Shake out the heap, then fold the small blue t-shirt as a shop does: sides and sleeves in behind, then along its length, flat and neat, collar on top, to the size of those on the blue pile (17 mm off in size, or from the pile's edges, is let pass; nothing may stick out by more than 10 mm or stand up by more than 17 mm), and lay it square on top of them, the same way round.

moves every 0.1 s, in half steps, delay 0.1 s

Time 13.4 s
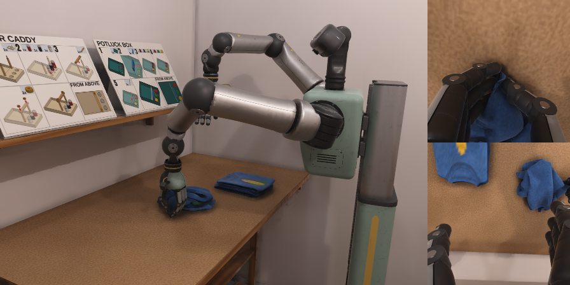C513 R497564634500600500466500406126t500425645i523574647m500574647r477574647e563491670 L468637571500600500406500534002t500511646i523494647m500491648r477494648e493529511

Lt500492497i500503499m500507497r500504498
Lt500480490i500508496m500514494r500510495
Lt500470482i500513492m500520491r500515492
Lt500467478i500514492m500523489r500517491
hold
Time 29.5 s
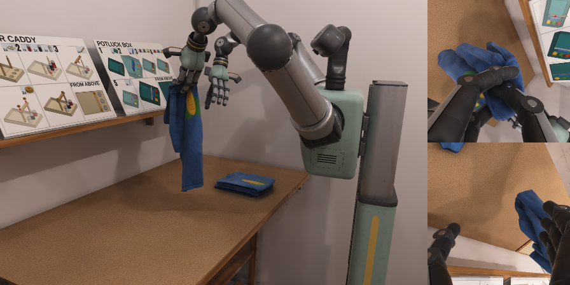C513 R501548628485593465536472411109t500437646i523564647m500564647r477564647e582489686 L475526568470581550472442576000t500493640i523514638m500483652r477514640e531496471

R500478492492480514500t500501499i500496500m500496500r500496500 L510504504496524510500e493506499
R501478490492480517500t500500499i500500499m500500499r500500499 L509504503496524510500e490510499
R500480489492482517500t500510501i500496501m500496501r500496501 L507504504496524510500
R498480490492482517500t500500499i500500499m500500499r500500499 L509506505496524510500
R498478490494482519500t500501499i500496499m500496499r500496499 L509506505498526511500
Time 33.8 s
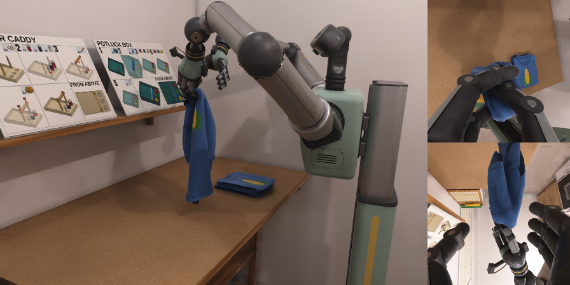C513 R495526611474564428594499466079t500451645i523548647m500548647r477548647e585499697 L481533574490582557565463566000t500493640i523514638m500482652r477514639e526501471

hold
hold
hold
hold
hold
hold
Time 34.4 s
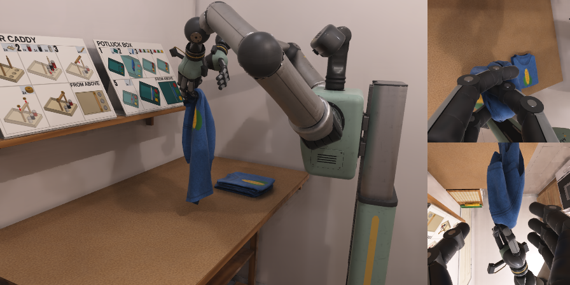C513 R495526611474564428594499466079t500451645i523548647m500548647r477548647e585499697 L481533574490582557565463566000t500492640i523514638m500482652r477513640e526501471

hold
R503500500500494500500 L507498501500506500500
R504504498499488501500t500504500i500497500m500497500r500497500 L511498505500512500500
R503508497499484501500t500500499i500499500m500499500r500499500 L514498508500516500500
R500510497500480500500t500503500i500496500m500496500r500496500 L516498509500520500500
R501508496500478500500i500498500m500498500r500498500 L516498509500522500500
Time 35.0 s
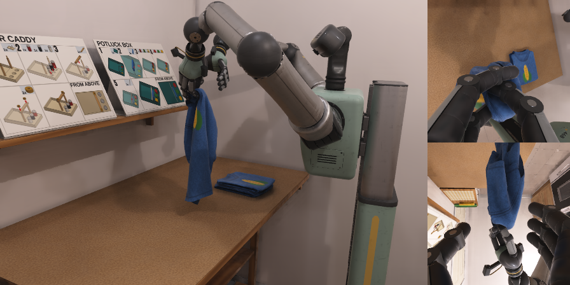C513 R495527611478564426596500472077t500452645i523546647m500546647r477547647e583499697 L483533575493582557569463562000t500493640i523514638m500482652r477514639e526501472

R503508494499478501500t500511500i500494500m500494500r500494500 L516498509500522500500
R503510497497478500500t500501500i500498500m500498500r500498500 L519498509500522500500
R503510497499478499500t500503500i500496500m500496500r500496500 L519498509500522500500
R503510497500478500500t500502500i500498500m500498500r500498500 L517498511500524500500
R504508496499478501500t500510499i500495500m500495500r500495500 L516498509501522499500
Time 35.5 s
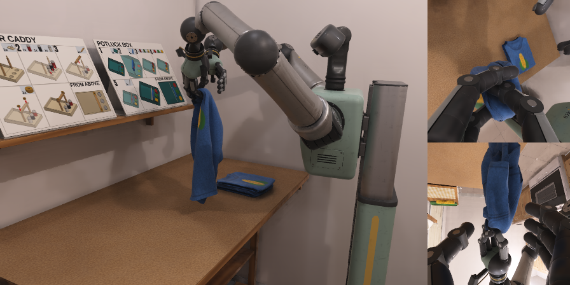C513 R495530610496563422600499494067t500457645i523542647m500542647r477542647e577500694 L487533578506582557581463545000t500492640i523514638m500482652r477514639e524499475

R504510496497476500500t500502500i500498500m500498500r500498500 L517498511501522499500
R503510497499478499500t500503500i500497500m500497500r500497500 L517498511500522500500
R501508496500478500500t500511498i500492499m500492499r500492499 L517500511500524500500
R501508496499478501500t500503500i500497500m500497500r500497500 L519500509500522500500
R503508497497480500500t500502500 L517498508500520500500
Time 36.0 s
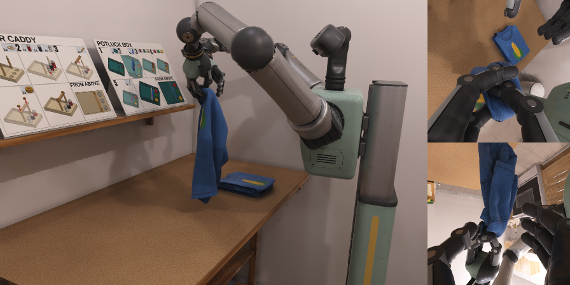C513 R496533609512562423599500516055t500464645i523537647m500537647r477537647e570499688 L492533581519582555589462526000t500492640i523514638m500482652r477514639e523497479

R503508497499482499500i500499500m500499500r500499500 L516496509500520500500
R503506497500484500500 L513498509500516500500
R503502497500488500500m500498500r500498500 L510500507500510500500
R503500500
hold
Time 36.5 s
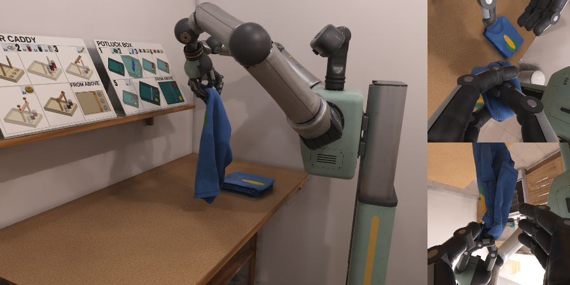C513 R496535608524561425595500530050t500466645i523534646m500534646r477534646e565499683 L495533583527582551592462513000t500492640i523514638m500482652r477514639e522495483

hold
hold
hold
L503498500
hold
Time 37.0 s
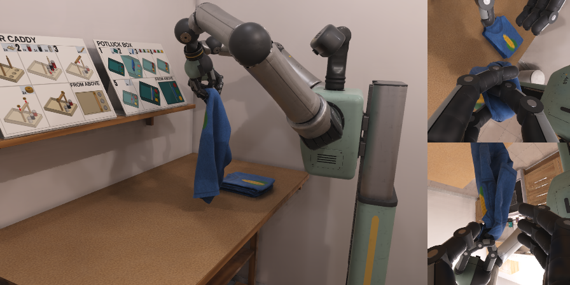C513 R496535608525561425595499532049t500466645i523534646m500533647r477533647e565499683 L495533583527581551592462512000t500492640i523514638m500482652r477514639e522495483

hold
hold
hold
hold
hold
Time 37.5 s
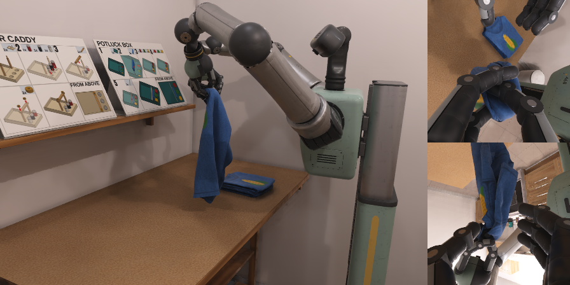C513 R496535608525561425595499532049t500466645i523534646m500533647r477533647e565499683 L495533583527581551592462512000t500492640i523514638m500482652r477514639e522495483

hold
hold
hold
hold
hold
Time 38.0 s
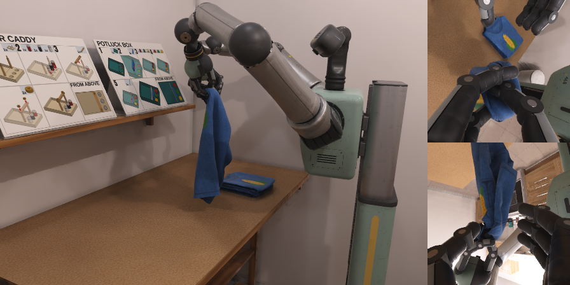C513 R496535608525561425595499531049t500466645i523534646m500533647r477533647e565499683 L495533583527581551592462512000t500492640i523514638m500482652r477514639e522495483

hold
hold
hold
hold
hold
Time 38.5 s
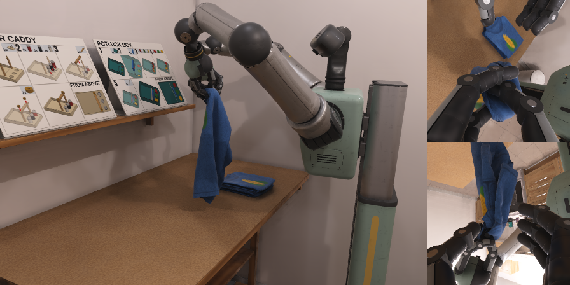C513 R496535608525561425595499532049t500466645i523534646m500533647r477533647e565499683 L495533583527581551592462512000t500492640i523514638m500482652r477514639e522495483

hold
hold
hold
hold
hold
hold
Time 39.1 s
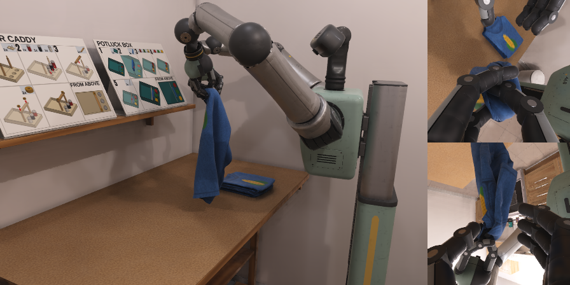C513 R496535608525561425595499532049t500466645i523534646m500533647r477533647e565499683 L495533583527581551592462512000t500492640i523514638m500482652r477514639e522495483

hold
hold
hold
hold
hold
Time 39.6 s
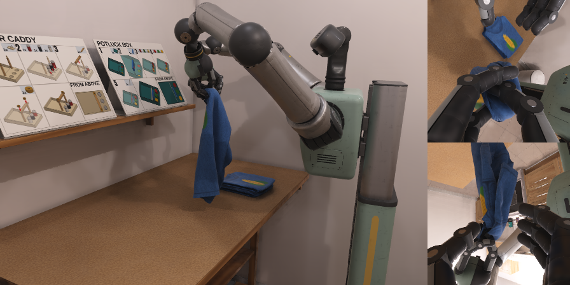C513 R496535608525561425595499532049t500466645i523534646m500533647r477533647e565499683 L495533583527581551592462512000t500492640i523514638m500482652r477514639e522495483

hold
hold
hold
hold
hold
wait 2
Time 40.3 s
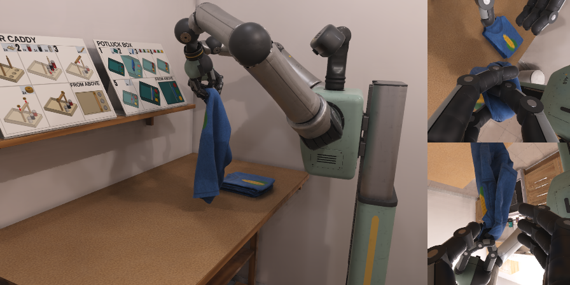C513 R496535608525561425595499532049t500466645i523534646m500533647r477533647e565499683 L495533583527581551592462512000t500492640i523514638m500482652r477514639e522495483

hold
hold
hold
hold
hold
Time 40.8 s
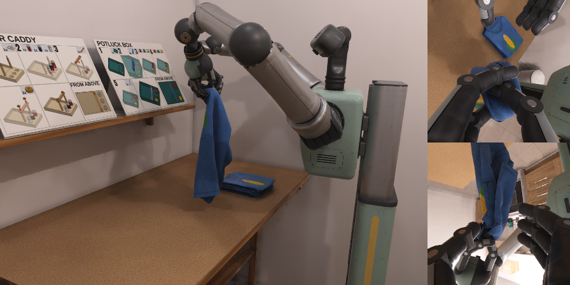C513 R496535608525561425595499532049t500466645i523534646m500533647r477533647e565499683 L495533583527581551592462512000t500492640i523514638m500482652r477514639e522495483

hold
hold
R508502494t500501500i500498500m500498500r500498500
R511504488t500504500
R515508484t500514497i500493499m500493499r500493499
R515510481t500502500i500498500m500498500r500498500
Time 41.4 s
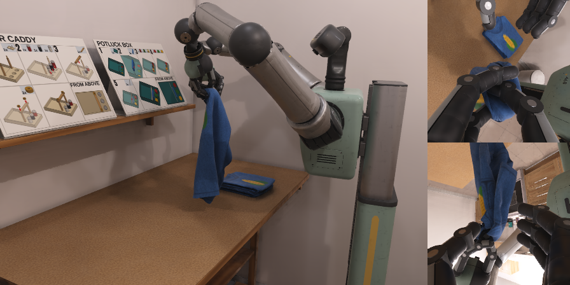C513 R497536607525561425595499532047t500467645i523532646m500532647r477532647e565499683 L495533583527581551592462512000t500492640i523514638m500482652r477514639e522495483

R516510480t500502500i500496500m500495500r500495500
R515510478t500502502i500496501m500496501r500496501
R515512481t500503501
R515512481t500504500i500496500m500495500r500495500
R513512480t500504500i500495500m500495500r500495500
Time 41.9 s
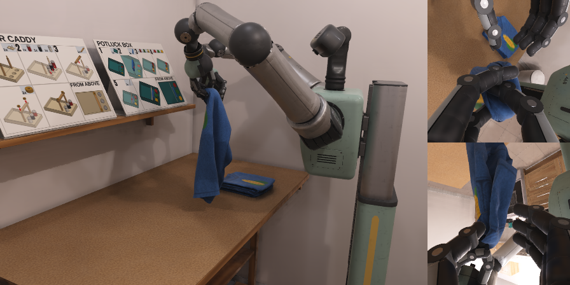C513 R500539601525561425595499531034t500474645i523526647m500526647r477526647e565501685 L495533583527581551592462512000t500492640i523514638m500482652r477514639e522495483

R511512480t500506498i500496499m500496499r500496499
R511514480t500501500i500499500m500499500r500499500
R511514480t500501500i500499500m500499500r500499500
R509516481t500507498i500496499m500495499r500495499
R508514483t500500501i500499500m500499500r500499500
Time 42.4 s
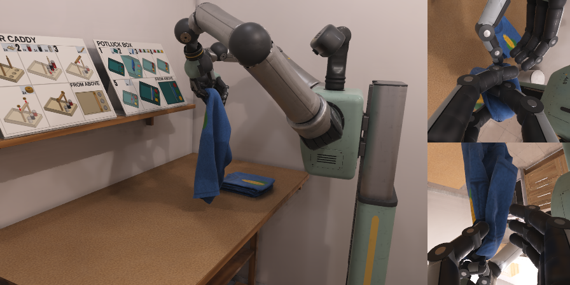C513 R503543596525561425595499532026t500478644i523522646m500521647r477521647e564503685 L495533583527581551592462512000t500492640i523514638m500482652r477514640e522495483

R507512487m500501500r500501500
R505508491
hold
Rt500499500
R503498500
